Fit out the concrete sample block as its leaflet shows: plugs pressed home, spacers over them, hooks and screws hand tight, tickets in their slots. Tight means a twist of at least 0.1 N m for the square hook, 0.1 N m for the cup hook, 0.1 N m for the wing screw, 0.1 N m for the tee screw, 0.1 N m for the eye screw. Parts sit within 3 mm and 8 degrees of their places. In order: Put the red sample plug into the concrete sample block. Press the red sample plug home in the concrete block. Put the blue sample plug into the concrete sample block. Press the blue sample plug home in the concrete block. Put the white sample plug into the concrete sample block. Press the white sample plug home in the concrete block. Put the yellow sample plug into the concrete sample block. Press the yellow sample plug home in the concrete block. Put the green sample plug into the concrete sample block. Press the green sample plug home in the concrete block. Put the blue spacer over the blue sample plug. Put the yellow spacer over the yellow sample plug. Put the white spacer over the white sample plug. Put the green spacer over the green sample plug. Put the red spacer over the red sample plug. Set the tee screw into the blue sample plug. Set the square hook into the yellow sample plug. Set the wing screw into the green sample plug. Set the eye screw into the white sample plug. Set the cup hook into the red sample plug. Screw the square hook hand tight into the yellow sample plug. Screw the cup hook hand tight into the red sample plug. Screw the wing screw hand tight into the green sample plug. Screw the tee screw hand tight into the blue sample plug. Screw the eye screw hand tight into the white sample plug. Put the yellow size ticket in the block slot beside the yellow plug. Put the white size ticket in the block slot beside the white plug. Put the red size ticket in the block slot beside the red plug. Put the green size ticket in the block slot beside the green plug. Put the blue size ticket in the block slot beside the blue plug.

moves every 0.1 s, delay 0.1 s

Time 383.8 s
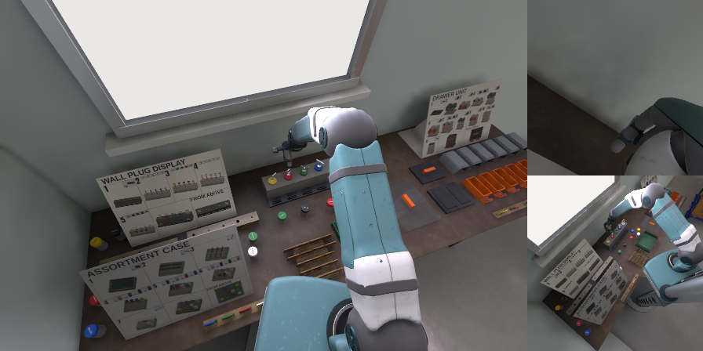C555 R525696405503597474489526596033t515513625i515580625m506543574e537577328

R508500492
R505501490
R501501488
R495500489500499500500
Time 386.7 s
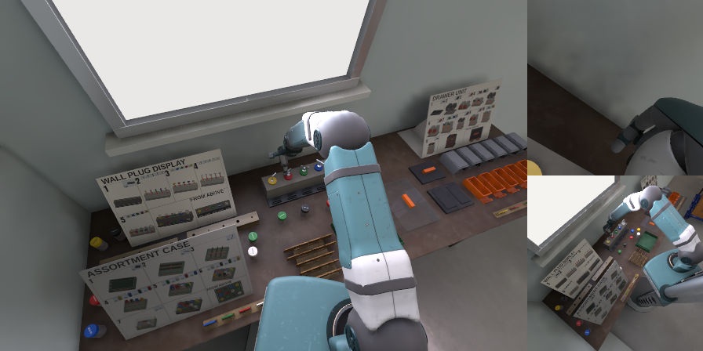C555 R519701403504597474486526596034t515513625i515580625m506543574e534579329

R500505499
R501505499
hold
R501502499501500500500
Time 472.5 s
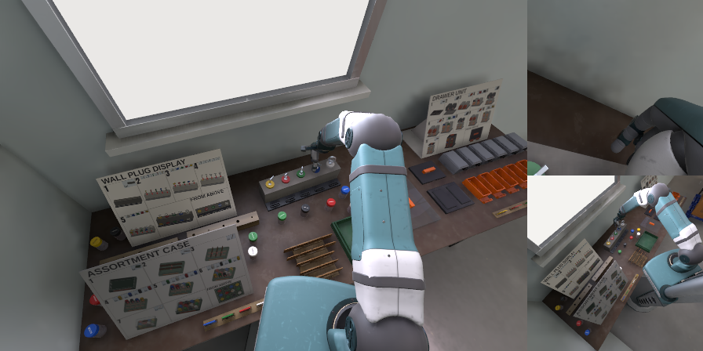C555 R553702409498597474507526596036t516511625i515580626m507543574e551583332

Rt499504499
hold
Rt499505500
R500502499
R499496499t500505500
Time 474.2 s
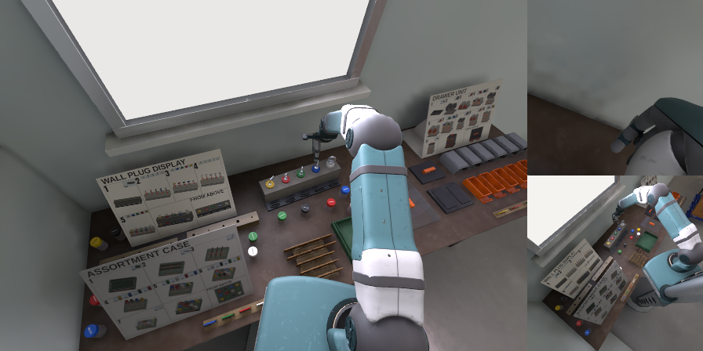C555 R556694416498597474509526596034t517513624i515580626m507543574e553583331

R513501491500502500500t498500500
R508501487t498500500
R503501485t498499500
R498501486
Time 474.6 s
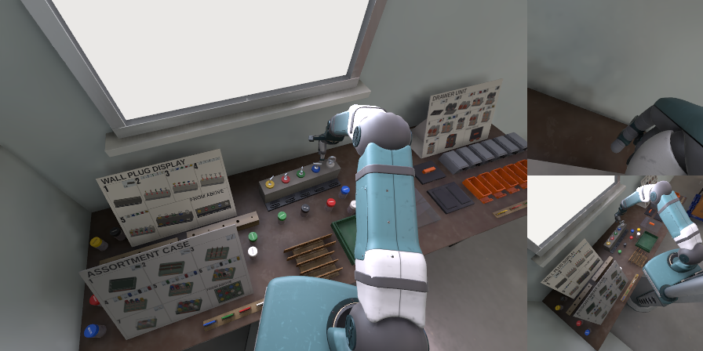C555 R560694412497597474511526596031t515515624i515580626m507543574e554579329

R493500487500499500500t499497500
R488500491500498500500t500497500
R484500496500497500500t501497501
R483501503500497500500t502497501
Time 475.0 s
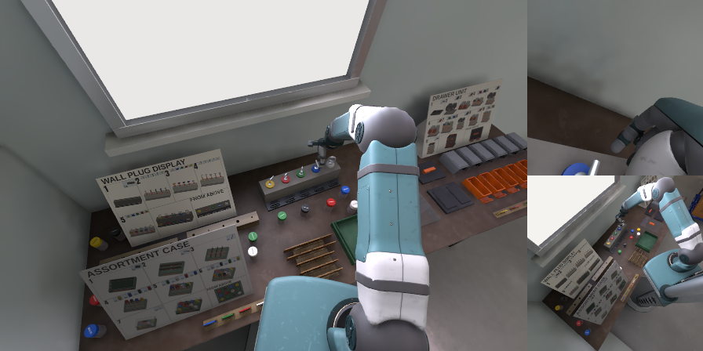C555 R556694408498597475509525596033t513514624i515580626m507543574e552576328

R485501507499498500500t503499500
R489501511499498500500
R493501514t503502500
R499500515
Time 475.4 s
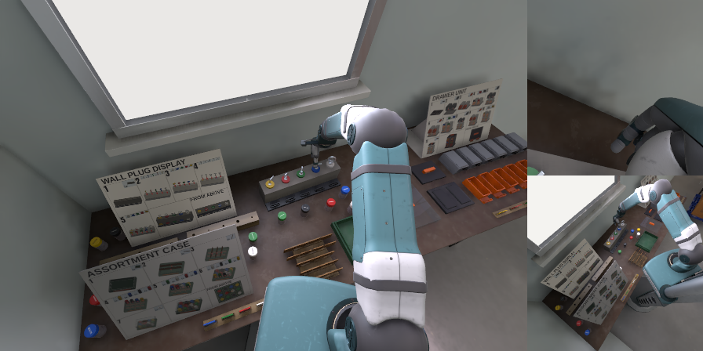C555 R551695411499596474505526596037t515510624i515580626m507543574e550580330

R505500514501501500500t502504500
R510500511501502500500
R514501507500502500500t500504500
R515501502500502500500t499503500
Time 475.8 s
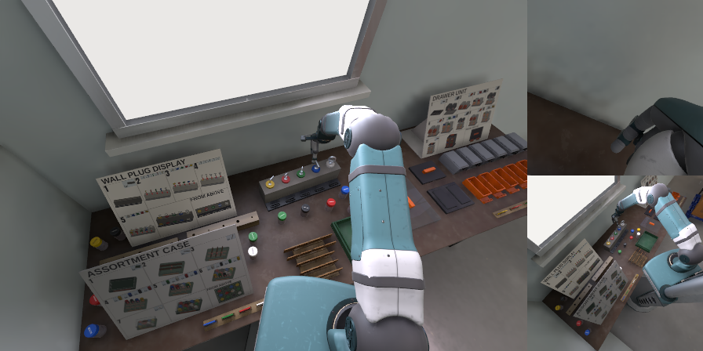C555 R554695416498597474507526596034t518513625i515580626m507543574e552584332

R515501496500503500500t498502500
R513500491t497501499
R510500488500502500500
R505500486t497498500
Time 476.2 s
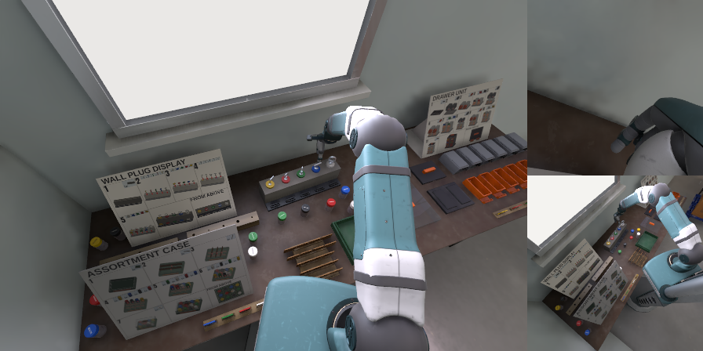C555 R559695414497597474510526596030t516517624i515580626m507543574e554582330

R500501484500500500500
R494501485500499500500t498496500
R489500488500498500500t499496500
R486499494500497500500t501496500
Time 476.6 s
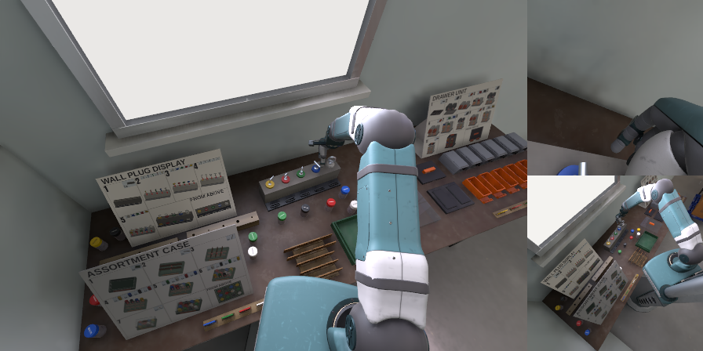C555 R558695408497597474510526596032t513515624i515580626m507543574e553577329

R484499499500497500500
R485500504500498500500t502498500
R488499510500498500500t503499500
R492499514
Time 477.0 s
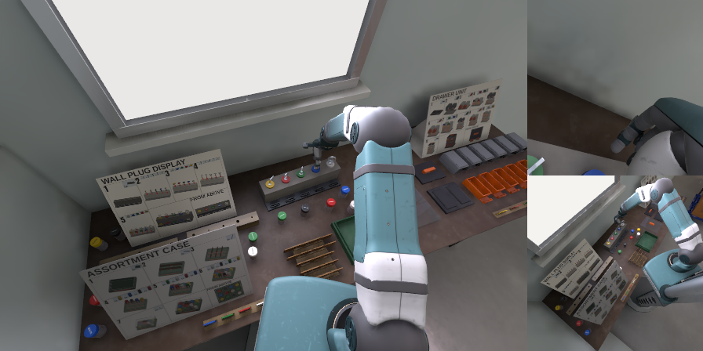C555 R552695408498597475507526596036t513511624i515580626m507543574e550578329

R496499516
R502500515t502503501
R508501513500501500500
R513502509500502500500t500504501
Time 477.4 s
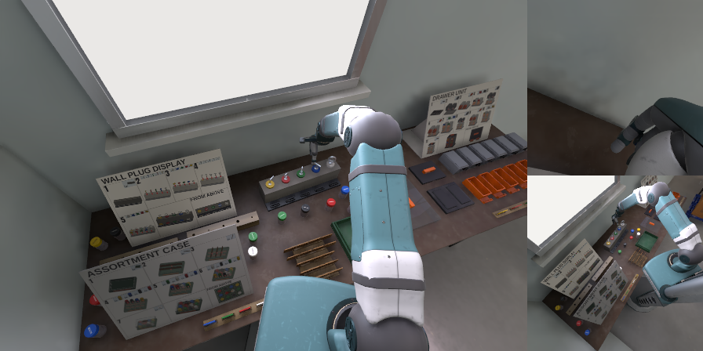C555 R552695415498597474506526596037t516510625i515580626m507543574e551583331

R515501505500503500500t499504500
R515500499500503500500
R514500493500502500500t498502499
R511501488500502500500
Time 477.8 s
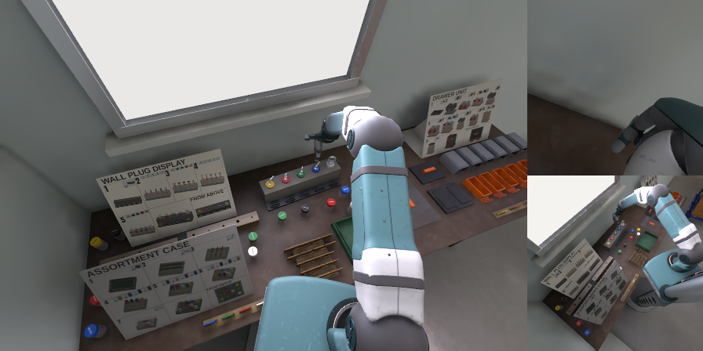C555 R558695416497597474510526596032t517515625i515580626m507543574e554583331

R507502486t497500500
R501501485t498498500
R496501485500499500500t498497500
R491499488500498500500t499496500
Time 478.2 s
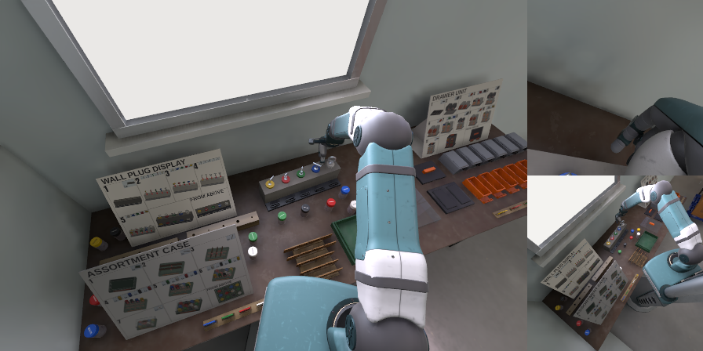C555 R559696410497597474511526596030t514517624i515580626m507543574e554579329

R487500492500498500500t500496500
R484500498500497500500t501496500
R484500503500497500500t502497500
R487500507500498500500
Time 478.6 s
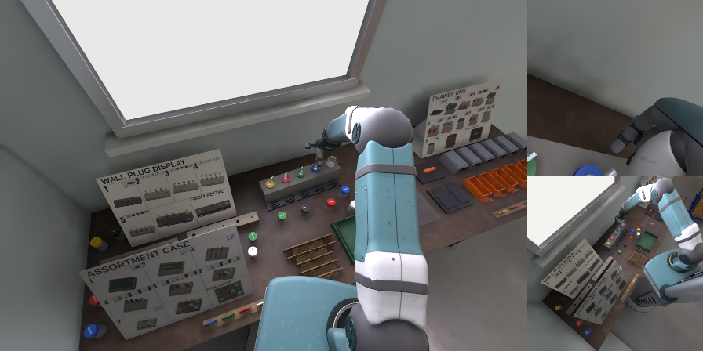C555 R554696408498597474507526596035t513512624i515580626m507543574e551577329

R490501512500498500500t503500500
R496501514
R501501514t503503501
R507500513500502500500
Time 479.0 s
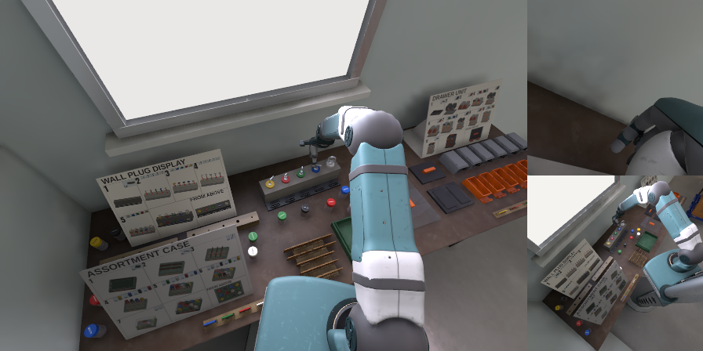C555 R551696412499597474505526596037t516510624i515580626m507543574e550582331

R511499511t500505500
R510499507500502500500t499505500
R506500503t498502500
R504500501
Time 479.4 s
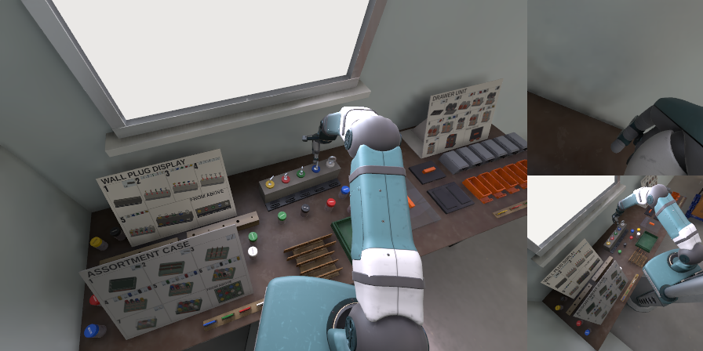C555 R554696416498596474508526596033t517514625i515580626m507543574e552584332

R504500500
R503500500500501500500
hold
hold
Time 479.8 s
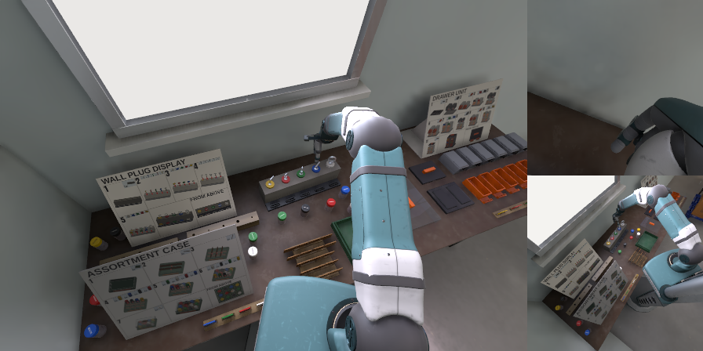C555 R556696417498597474509526596033t516514625i515580626m507543574e552585332

hold
R497501499500499500500
R493503498t499499500
R491505496500498500500
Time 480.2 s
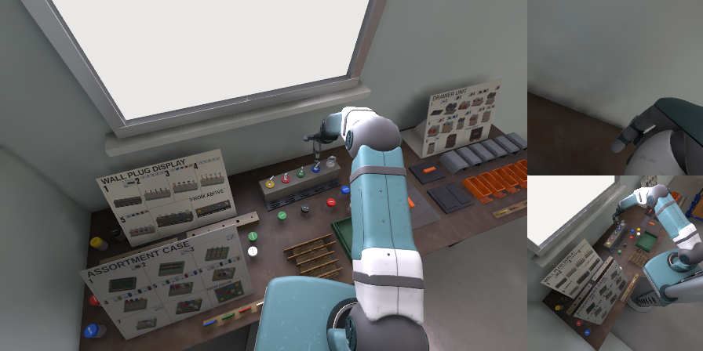C555 R554697416498597474508526596033t515514625i515580626m507543574e551585332

R492507494
R496508495
R499509496
R500508499
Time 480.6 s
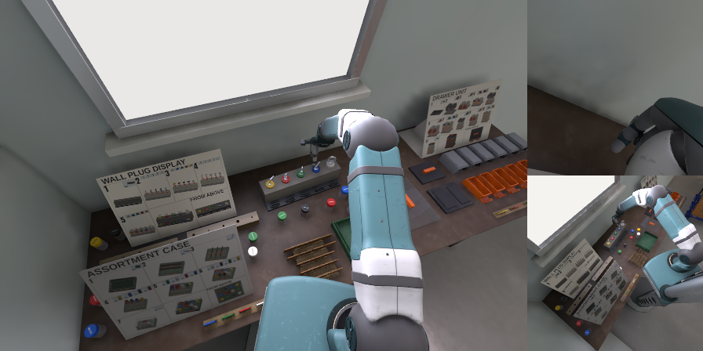C555 R552700414498596474506526596034t515513625i515580626m507543574e551585332

R500506500
R500506499
R501507499
R501508499t500502499
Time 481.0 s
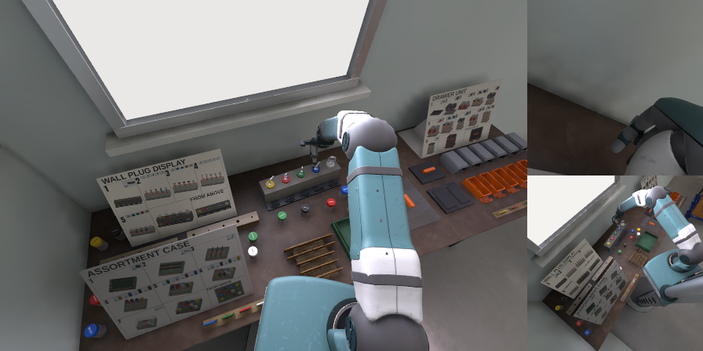C555 R552701415498596474507526596036t515511625i515580626m507543574e551586333

R500507498t500503499
R500503497501500500500t499504500
R500498498t499505500
R499490499
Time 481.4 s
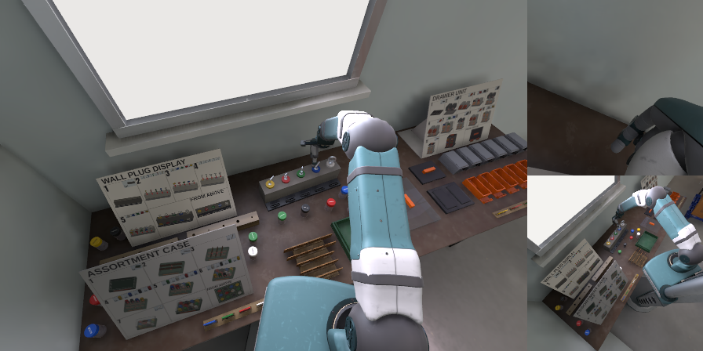C555 R553700414498596473507527596034t516513624i515580626m507543574e551586332

R499482500502499500500t499503500
R499479496504495498500t500499500
R500480491506491496500
R502484485510487493500
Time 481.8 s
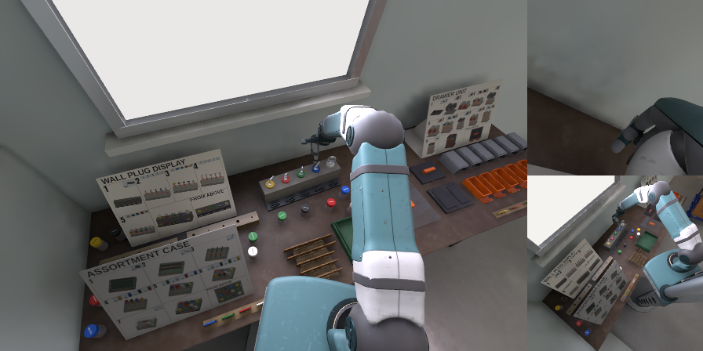C555 R552692412503598479501521598033t515514624i515580626m507543574e550577329

R503489480512485491500
R504493478512485490500
R505495480512486490500
R504497484509490492500
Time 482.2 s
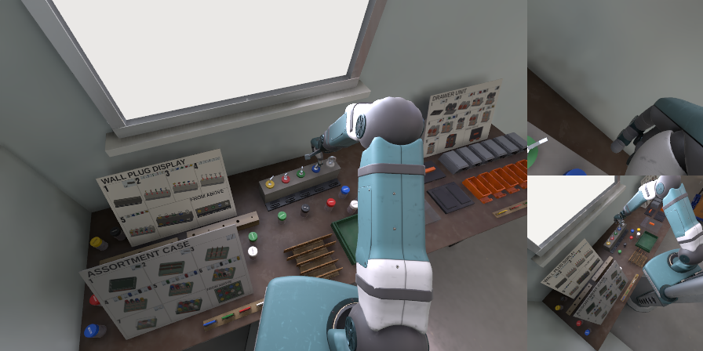C555 R555689405520598500480504598033t515514624i515580626m507543574e550566323

R502499489505493494500
R501500494
R501500498501499499500
hold
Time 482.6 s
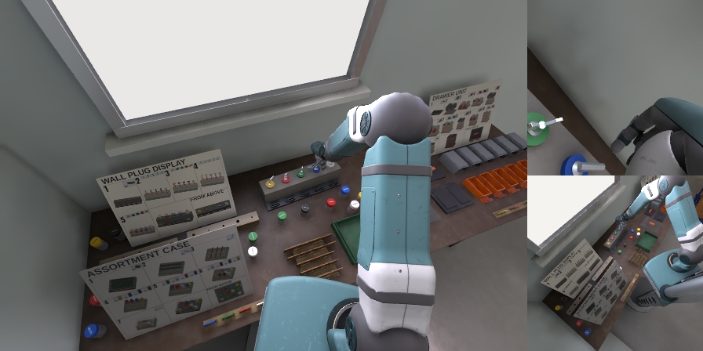C555 R556688402525597507474500597033t515514624i515580626m507543574e550564321

R500500500
hold
hold
R498504503500497498500t500512500i500488500
R496508506501494496500
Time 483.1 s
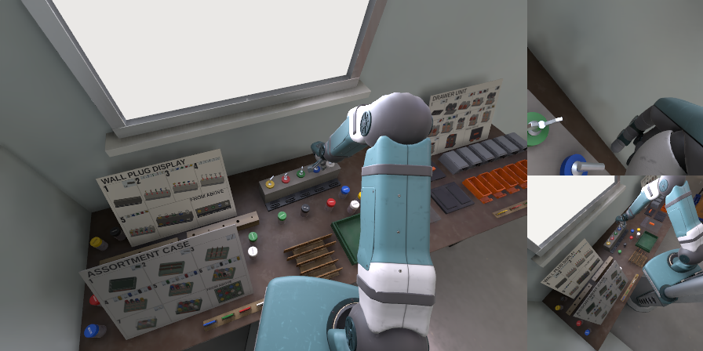C555 R555689402526596507472500596029t515516624i515577626m507543574e550564322

R496511505501495497500t500511500i500487500
R498510502t500504500i500494500
R500506500t500502500i500496500
Rt500503500
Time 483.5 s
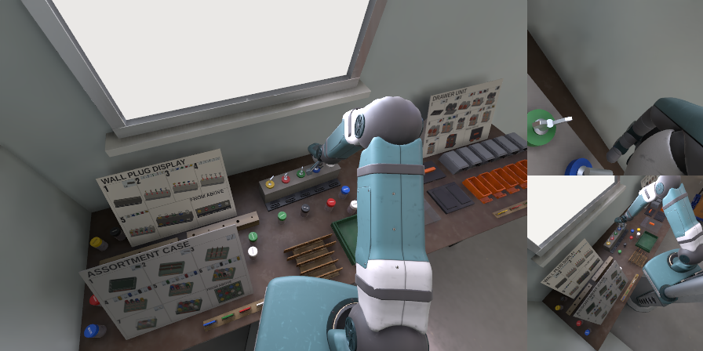C555 R554693404528595509468500595013t515526624i515566626m507543574e549568324

Rt500499500i500498499
Rt500502500i500496499m500500499
Rt500504500i500495500m500500501
hold
Rt500505500i500496500
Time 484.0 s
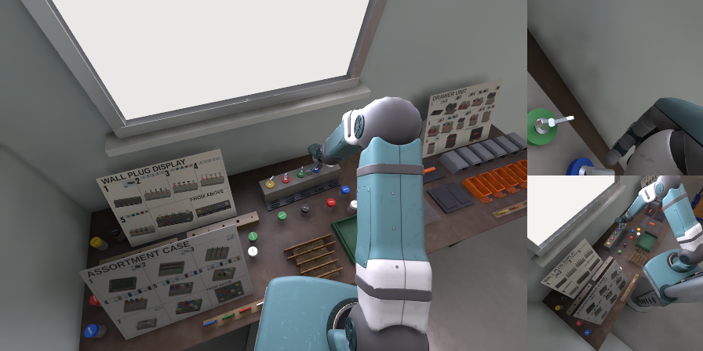C555 R554693404528595509468500595008t515529624i515561625m507543574e549568324

Rt500504500i501495500
Rt500504500i501495500
Rt500504500i501495500
Rt500505500i500498500
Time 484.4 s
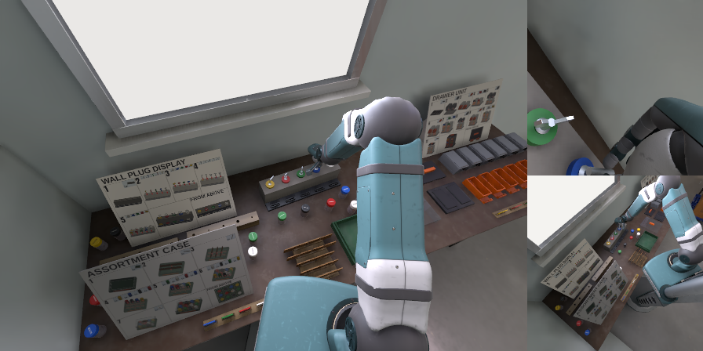C555 R554693404528595509468500595001t515534624i516556626m507543575e549568324

Rt500502499i500497499m500500499
Rm500500497
Rt501501499
Rm500500497
R501500499500501501500
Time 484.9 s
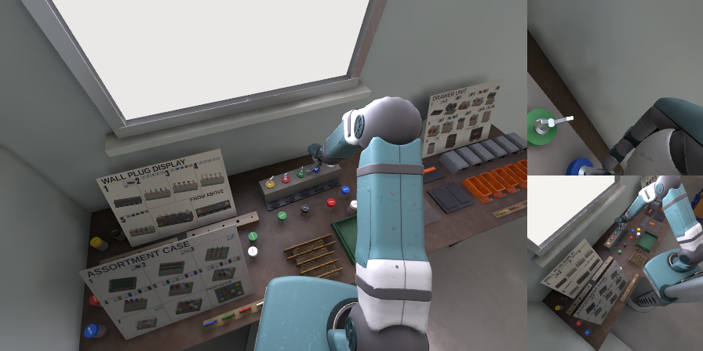C555 R554693404528595509468500595000t515535624i516555626m507544572e549568324

R502501500499507505500
R502501501497513510500
R503501501497515512500
R503502501498516512500
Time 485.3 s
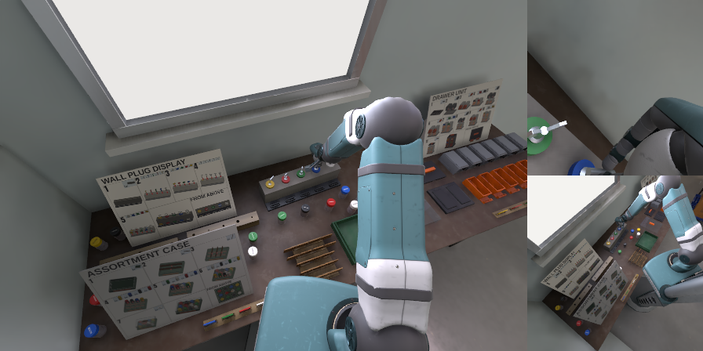C555 R555693404518598503484500599000t515535624i516555626m507544571e550568324

R503502500499516512500
R502502500499516511500
R502502500500516511500
R503502499501516511500
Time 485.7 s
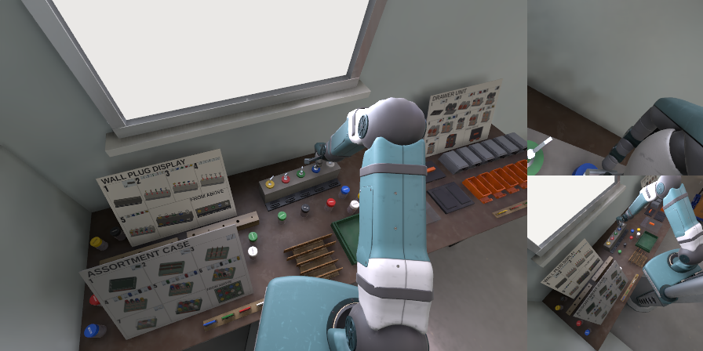C555 R555693404500600500508500600000t514534624i516555626m507544571e552568324

R503502499502516511500
R502503499502515511500
R502503498501509507500
R501503499
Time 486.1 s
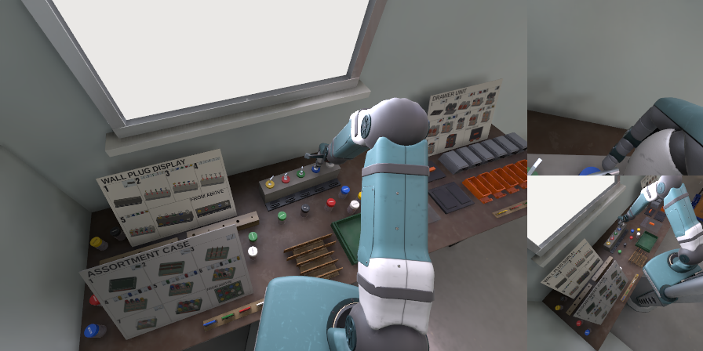C555 R555693404487599504528500596000t513534624i516555626m507544571e553568324

hold
R500503499500500500500
hold
Ri500499500
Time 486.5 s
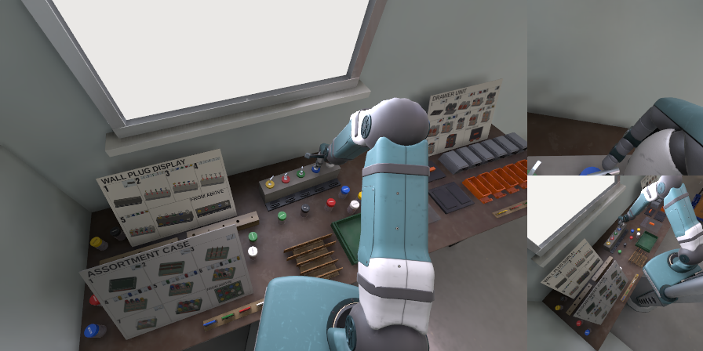C555 R555693404486599504528500596000t513534624i516555626m507544571e553568324

Rt501501500
Rt500499500i500501500
Rt500496500i500503500
Rt500494500i499505499
Rt502485500i499516499m500500502
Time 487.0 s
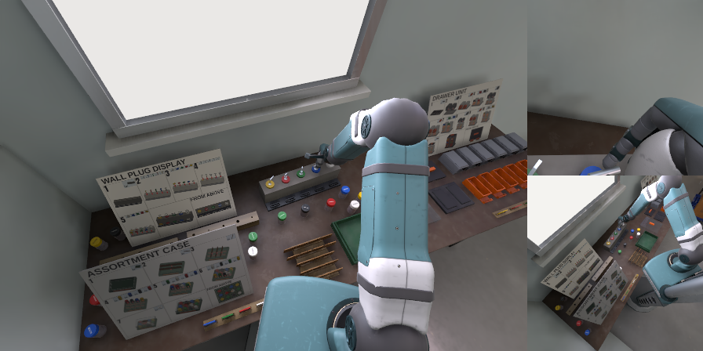C555 R555694403486599504528500596004t512532624i516558626m507544571e553569324

R501499500t502490500i499517498
Rt502496500i499511499m500500502
Ri500502500m500500502
Ri500498501
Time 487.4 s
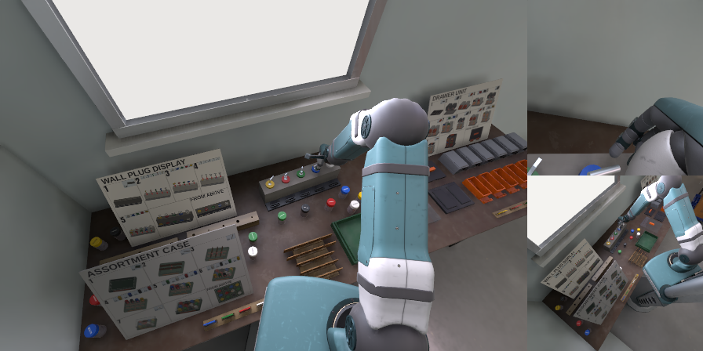C555 R555694403487599504528500596022t514522624i515574624m507543573e553569324

R500499500
R500493501501499499500
R501488502503497497500
R502490503506492493500
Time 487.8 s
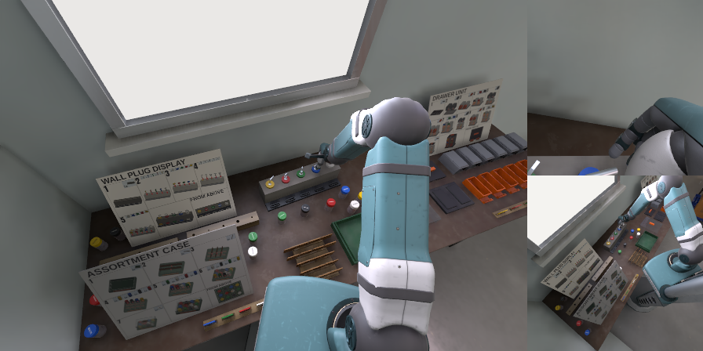C555 R555691404488599506526497597020t514522624i515572625m507543574e553567323

R504496503508488489500
R504506504507489490500
R502515504504493493500
R500519503502497497500
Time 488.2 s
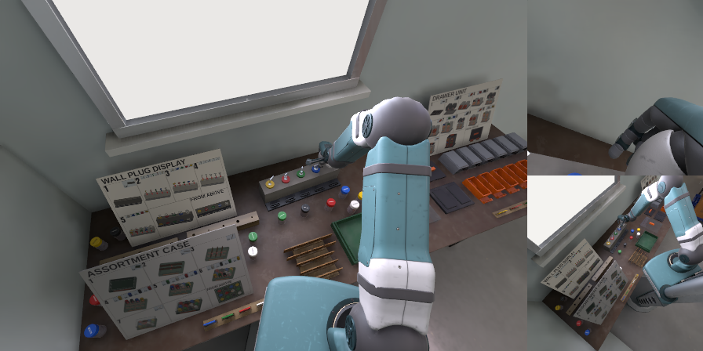C555 R557693406501599514511486598020t514522624i515572625m507543574e553569325

R499517502
R499513501
R499509500
R500507500
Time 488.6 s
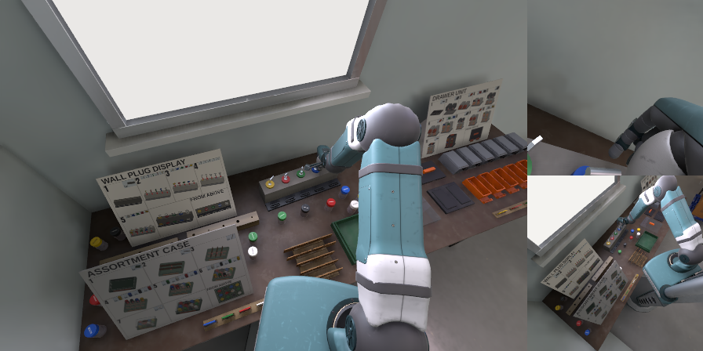C555 R557698407501599515510485598019t514523624i515572625m507543574e553573328

Rt501499501
Rt502499501
hold
R500505500t502503501i500496500
R501496499
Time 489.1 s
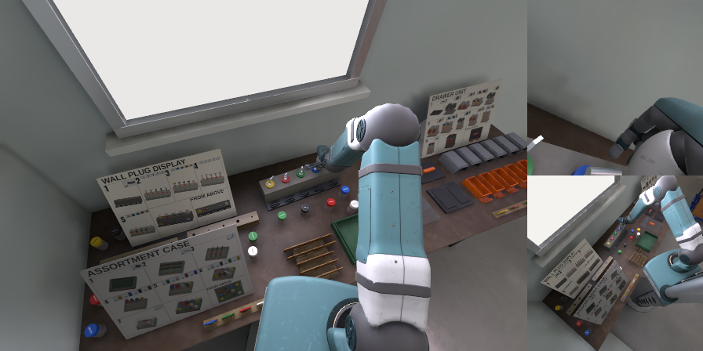C555 R557697407501599514510486598018t514524624i515571625m507543574e553573327

R501486498t501504500i500496500
R501475498500500500500t500504500i500496500
R499472496498500501500t500503499i500499500
R496486496492501503500t500503499i500498499m500500499
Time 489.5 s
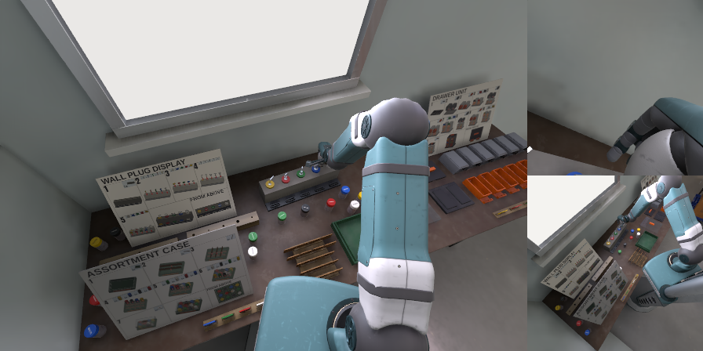C555 R557689405501599513510487599012t515528624i515566625m507543574e552566323

R493503497488502504500t500503500i500498500m500500498
R495511499491502503500t500500501m499500501
R498512499496501501500t500501500m499500500
R499508499t500499500i500501500m500500501
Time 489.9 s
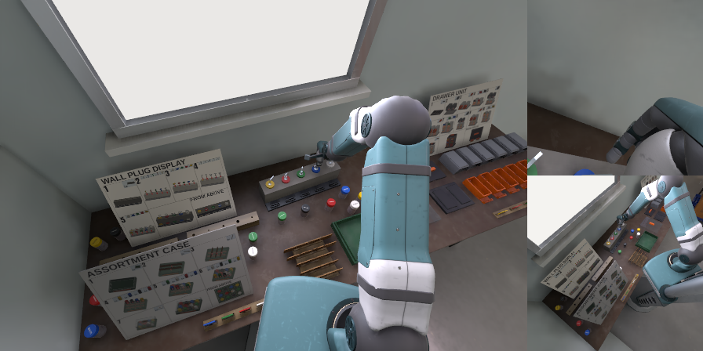C555 R555692404497600501513499599009t515530624i515565625m506543573e552567324

R500503500499500500500i500499500m500500501
hold
R500500500
Rt500505500i500495500
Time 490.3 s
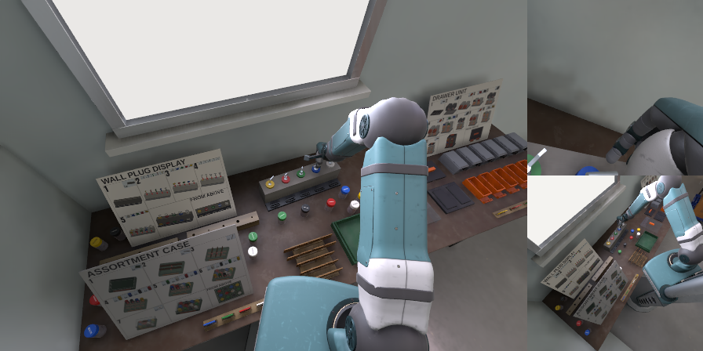C555 R555693404497600500513500599010t515529624i516564625m506543574e552568324

hold
Rt500505500i500495500
Rt500499500i500495500
Ri500495500
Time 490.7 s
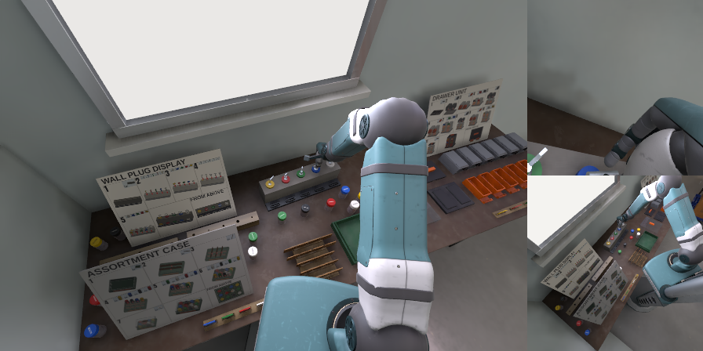C555 R555693404497600500513500599004t515532625i516559626m506543574e552568324

Ri500495500
Ri501494500
Rt500503499i500498499
Rt501505499i501497498m500500498
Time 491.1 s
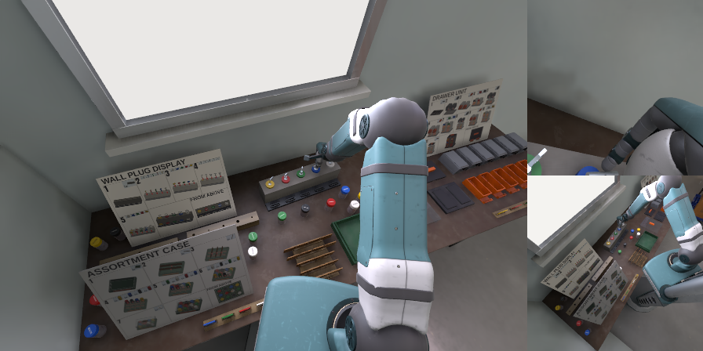C555 R555693404497600500513500599002t515531624i516553626m506543574e552568324

Rt501505499m500500497
Ri500498500
Rm500500498
hold
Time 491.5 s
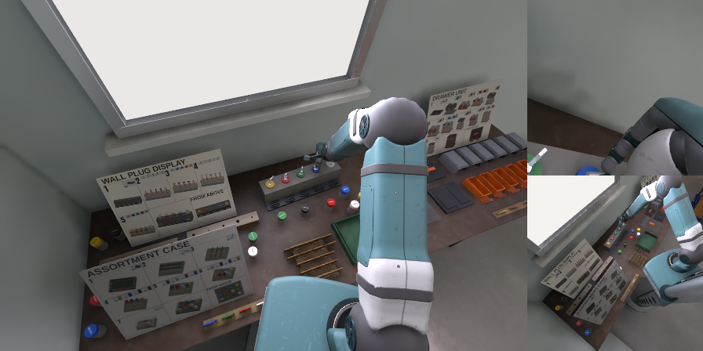C555 R555692404497600500513500599000t515533624i517552625m506543571e552568324

hold
hold
R502501500501507505500
R503502499502514509500
R503503499503516511500
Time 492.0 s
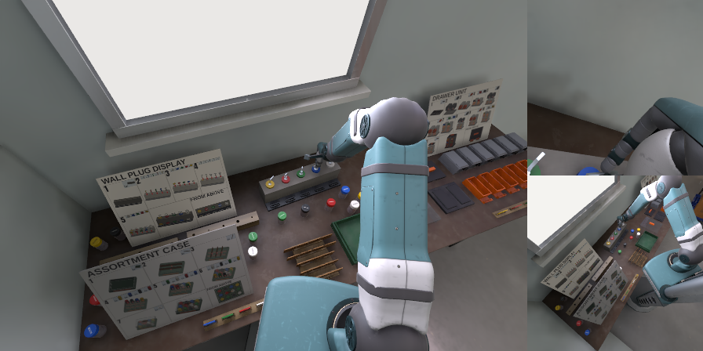C555 R555692404490599502523500597000t514533624i517552625m506543571e552568324

R503503499504516512500
R503503498504516512500
R503504498505516512500
R502505498506516513500
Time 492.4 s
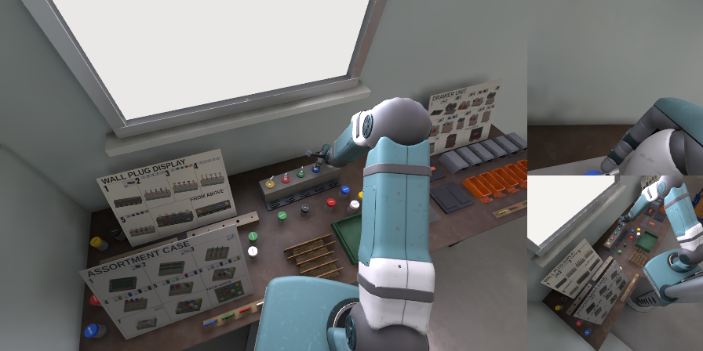C555 R555693404475596513546500589000t512533624i517552625m506543571e553568324

R502505497507516513500
R502506497509516514500
R502507497510515513500
R502506498507510509500
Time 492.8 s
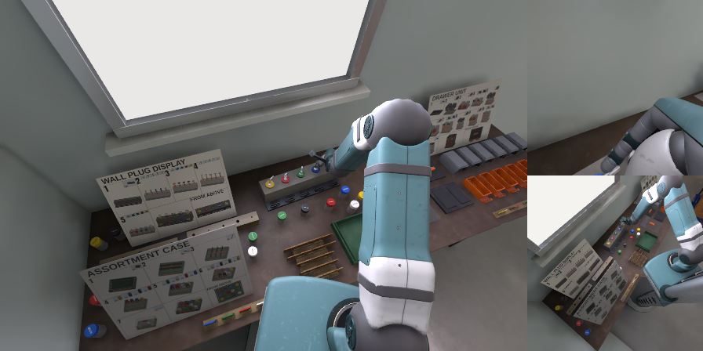C555 R555693404462586533565499576000t510533624i517552625m506543571e554570325

hold
hold
R500505500t505503500
Rt505498501i499506501
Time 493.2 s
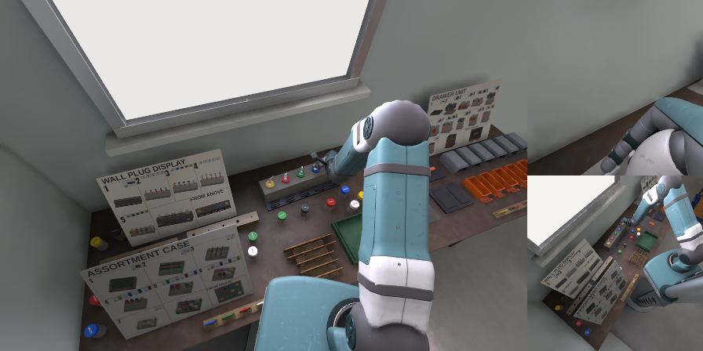C555 R555693404461584537568499574000t510533624i517552625m506543571e554570325

Rt505488501i499519501m500500502
Rt505481501i499526500m500500503
Rt504481500i499525499
Rt502486500i499514499m500500502
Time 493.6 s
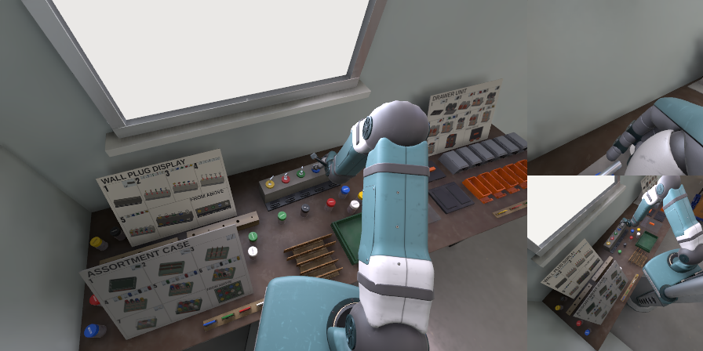C555 R555694403461585536568500574028t515517625i516576626m506543573e554571325

Rt500495500i499504500
Rt499500500
R500499500t500502500i500499500
R500491499
